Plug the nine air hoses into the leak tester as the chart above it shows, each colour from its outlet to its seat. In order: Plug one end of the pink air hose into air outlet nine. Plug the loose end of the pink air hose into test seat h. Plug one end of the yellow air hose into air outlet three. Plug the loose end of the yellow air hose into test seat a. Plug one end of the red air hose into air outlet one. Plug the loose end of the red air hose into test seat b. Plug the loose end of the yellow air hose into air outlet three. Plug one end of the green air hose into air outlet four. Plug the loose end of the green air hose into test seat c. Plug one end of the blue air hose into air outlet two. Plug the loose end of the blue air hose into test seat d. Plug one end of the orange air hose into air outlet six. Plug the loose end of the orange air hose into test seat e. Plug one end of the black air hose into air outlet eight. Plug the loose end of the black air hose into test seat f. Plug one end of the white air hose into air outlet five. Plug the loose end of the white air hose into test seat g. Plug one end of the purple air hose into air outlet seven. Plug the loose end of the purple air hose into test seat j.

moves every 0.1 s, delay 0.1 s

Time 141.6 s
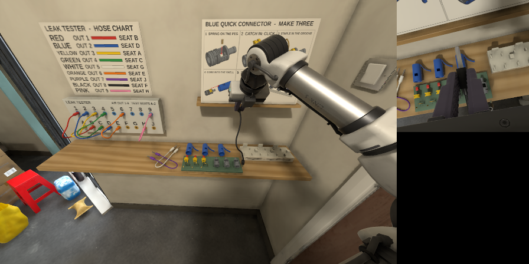C533 R539550371502579561600500496012e580545267

hold
hold
hold
hold
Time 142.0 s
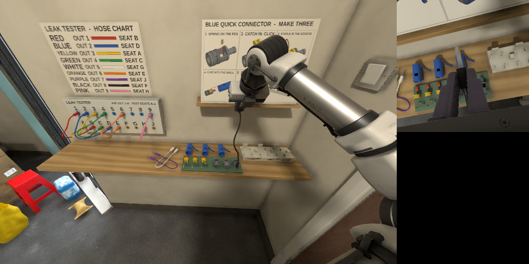C533 R539550371502579561600500496012e580548269

hold
B500501500
B500503500
B500507500
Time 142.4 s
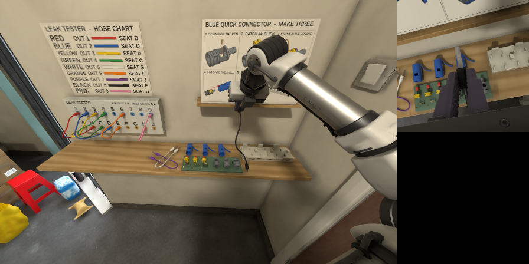C533 R539550371502579561600500496012e580548269

R499500500 B500512500
B500516500
B500519500
B500522500
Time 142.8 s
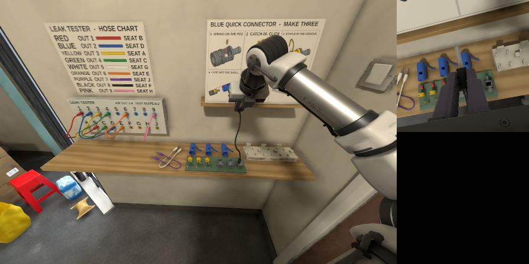C533 R539550371502579561600500496012e582548269

B500526500
B500529500
B500532500
B500535500
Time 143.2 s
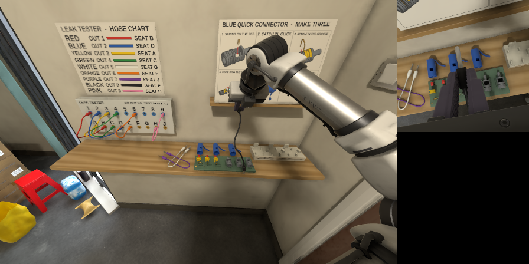C533 R539550371502579561600500496012e580548269

B500537500
B500539500
B500541500
B500542500
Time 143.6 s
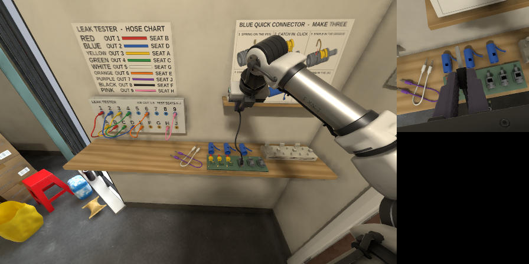C533 R539550371502579561600500496012e583548269

B500543500
B500543500
B500544500
B500544500
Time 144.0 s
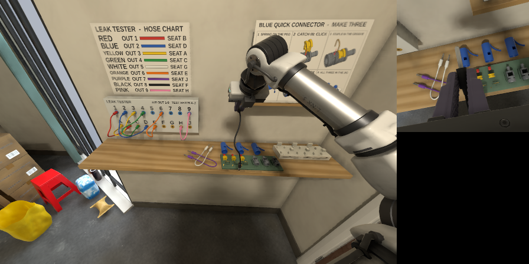C533 R539550371502579561600500496012e583548269

B500543500
B500542500
B500541500
B500540500
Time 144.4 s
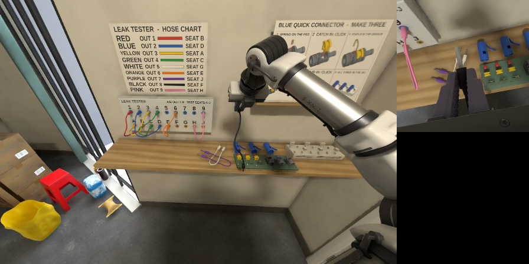C533 R539550371502579561600500496012e580548269

B500538500
B500536500
B500533500
B500530500
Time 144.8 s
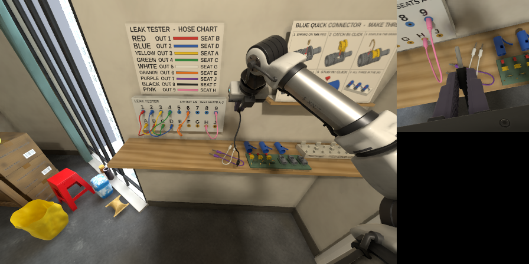C533 R539550371502579561600500496012e582548269

B500527500
B500524500
B500520500
B500516500
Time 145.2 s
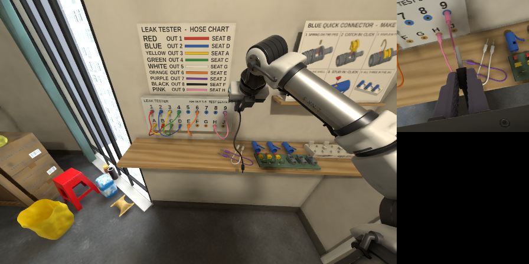C533 R539550371502579561600500496012e582548269

B500513500
B500509500
B500505500
hold
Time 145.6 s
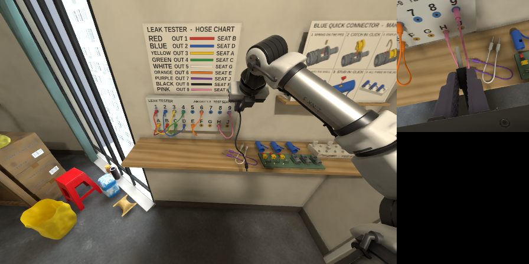C533 R539550371502579561600500496012e581548269

hold
hold
hold
hold
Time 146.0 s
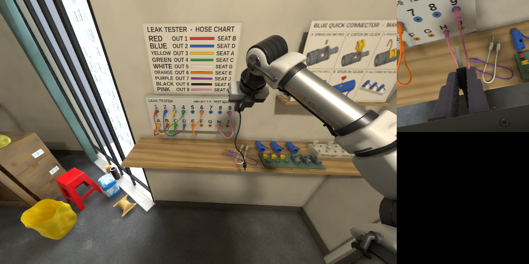C533 R539550371502579561600500496012e580548269

hold
hold
hold
hold
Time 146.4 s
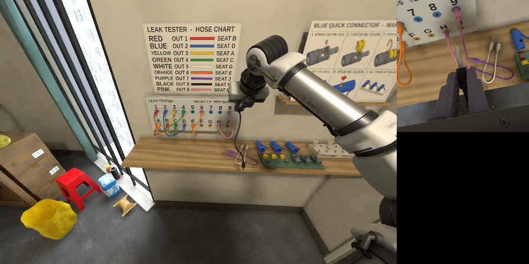C533 R539550371502579561600500496012e580548269

hold
hold
hold
hold
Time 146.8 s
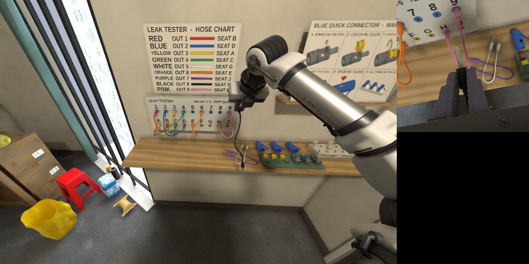C533 R539550371502579561600500496012e580548269

hold
hold
hold
hold
hold
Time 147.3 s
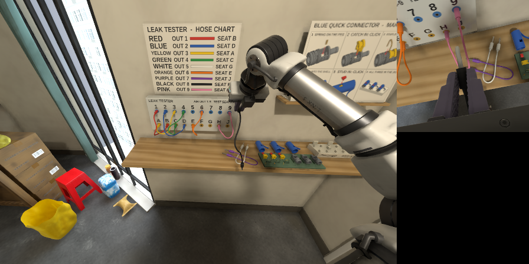C533 R539550371502579561600500496012e580548269

hold
hold
hold
hold
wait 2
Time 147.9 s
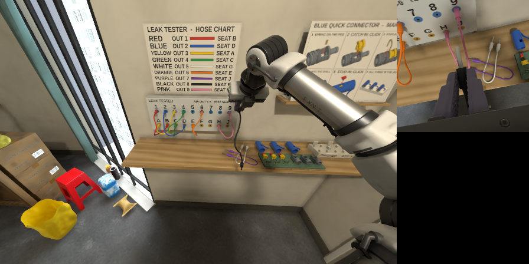C533 R539550371502579561600500496012e580548269

hold
hold
R482503509498500500500
R463506519496500500500e486498538
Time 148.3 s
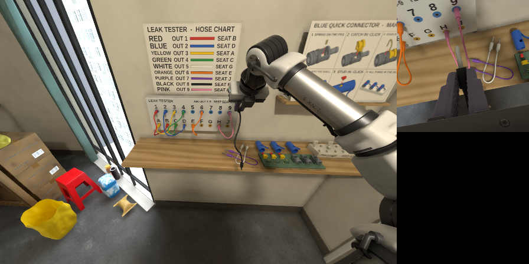C533 R538551372502579561600500496012e580548269

R456508523496500500500e482500546
R460508523496500500500
R465508523496500500500
R470511525497500500500e479503536
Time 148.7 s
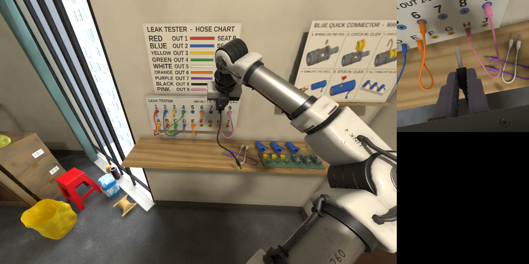C533 R522554380502583556600500496012e573546285

R478516528497500500500e482515537
R486519529497500501500
R496519526498500501500
R505520523499500500500
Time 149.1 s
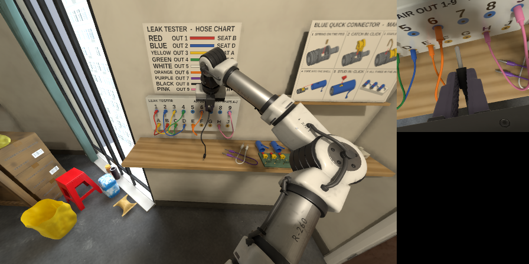C533 R512560392502586552600500496012e564549300

R516521518499500500500
R524520512
R529518506
R529515504
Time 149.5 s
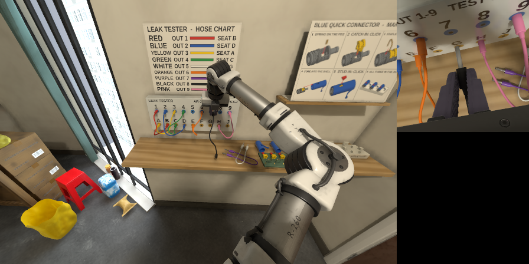C533 R519570400501587550600500496012e564554303

R523513509
R515509514
R507504510
hold
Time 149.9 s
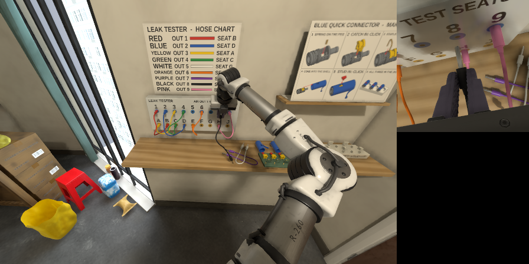C533 R528575405501587550600501496012e567558302

hold
hold
hold
R500500500
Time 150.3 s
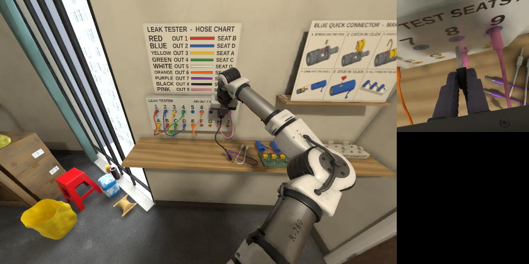C533 R528575405501587550600500496012e567558302

hold
hold
hold
hold
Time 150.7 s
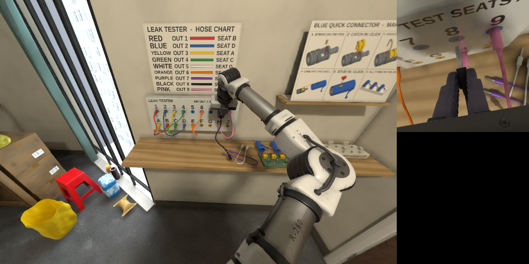C533 R528575405501587550600500496012e567558302

hold
hold
R501500501
R502499502499500500500
R502499505
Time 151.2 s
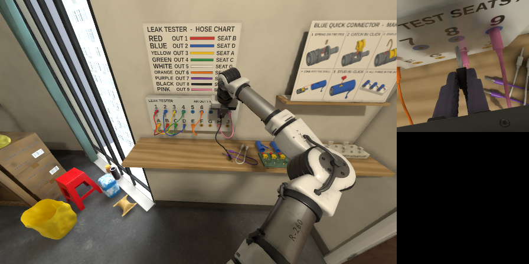C533 R528575405501587550600500496012e567558302

R501499508
R500500510
R500500512
R501500515
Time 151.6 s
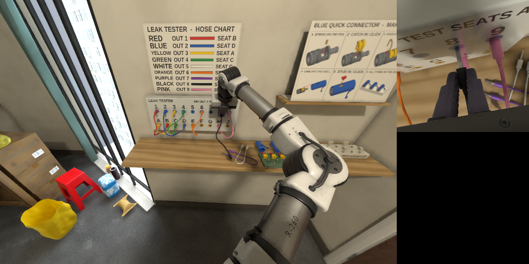C533 R529574408501587549600500496012e565558304

R501500517
R501500517
R501500517
hold
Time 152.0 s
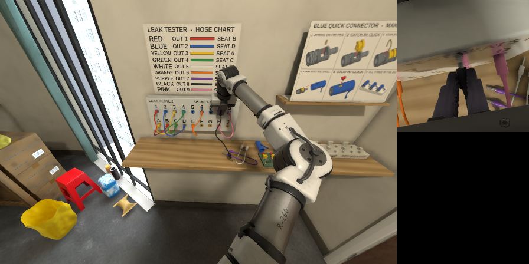C533 R529574414501588548600500496012e560557309

R500500508
hold
hold
hold
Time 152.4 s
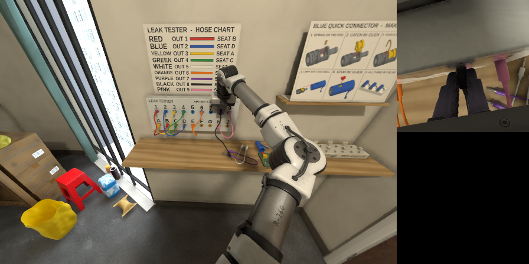C532 R529575415501588547600500496012e559557310

hold
hold
hold
hold
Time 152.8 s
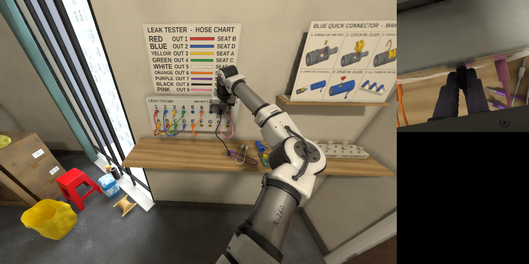C533 R529575415501588547600500496012e559557310

hold
R501500504504500500514
R501500501503500500515
hold
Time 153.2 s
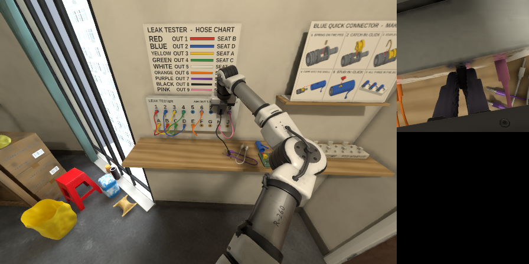C533 R529575415501588548600500496012e559557310

hold
hold
R501497496
R505485480501504503500
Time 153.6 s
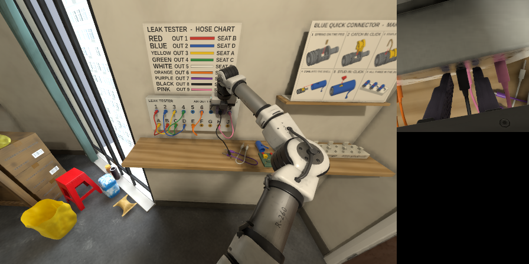C533 R529574415501587549600500496027e560557309

R511475463502510508500
R519482450502516513500e533503462
R525497446501522516500
R526506447501525519500
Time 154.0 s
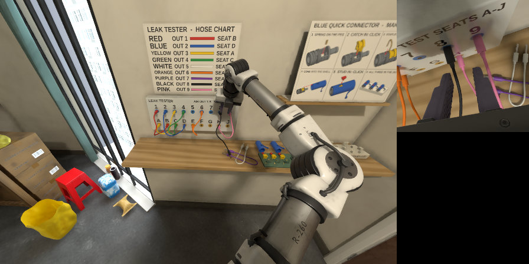C533 R532568404500586551599508486027e569556298

R524510450501527521500
R519515458500529521500
R514521467500530521500
R510526475500530521500
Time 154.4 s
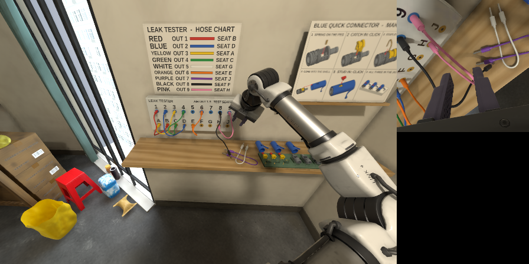C533 R544571380495584554576538447027e583565278

R508529481499530521500
R505532486499530521500e507527483
R503534489499530520500
R502535492498530520500
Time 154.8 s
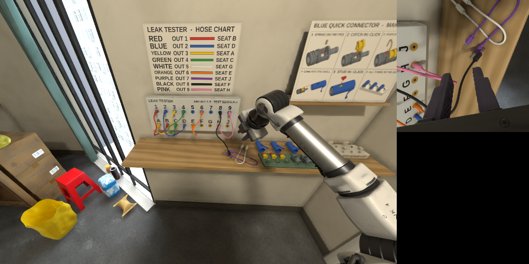C533 R548582372494583556536554424027e588576267

R501535494499530520533
R500536496499530519500
R499536500498530519500
R496537505498531519500
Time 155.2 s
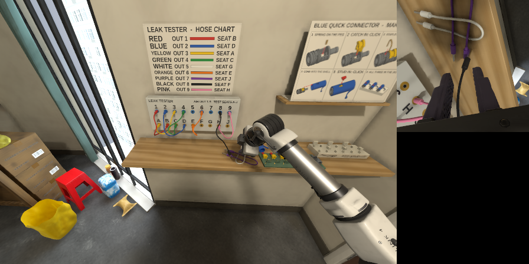C533 R548597369495582557482556419027e589587261

R493538508498530517500
R493531509499524513500
R495521507499517509500
R498510504499509504500
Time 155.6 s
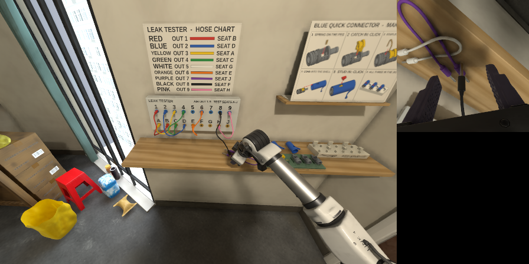C533 R546615372499583556433541438060e588597264

hold
R500500500500500500500
hold
R499500501501501501474e498507502
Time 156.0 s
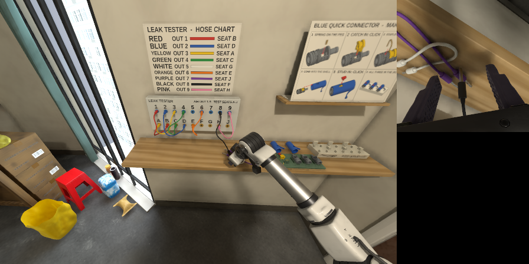C533 R546617373501583555426538444060e587598266

R496499507503505502500e488537515
R494498512505510503500e470570531
R494500514506513504500e457578536
R494503515505513504500e456560533
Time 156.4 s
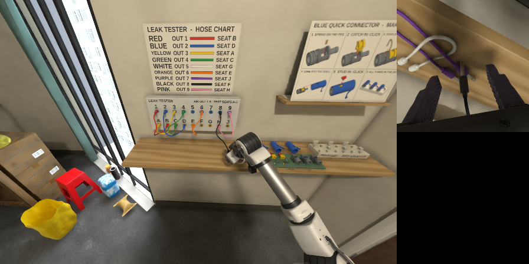C533 R544617376503580560420537453053e581614272

R494504517504511503500e463540528
R495505518503508502500e475521521
R495505519501504500466e487507515
R497503514
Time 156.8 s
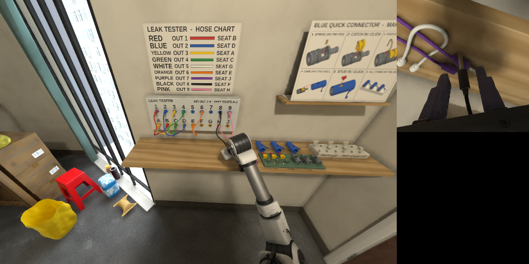C533 R541619383508577563412535467027e566633284

hold
hold
hold
R486498496505496499500
